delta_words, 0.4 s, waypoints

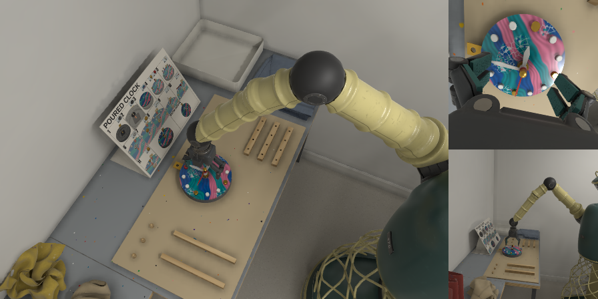R -88 1233 659, 1 100 1, 91 0 -41, 110. Base. Camera 1336, -1 86 51, 100 1 0

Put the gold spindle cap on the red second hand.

R up 5 tipaway 0 open 1 B500500500
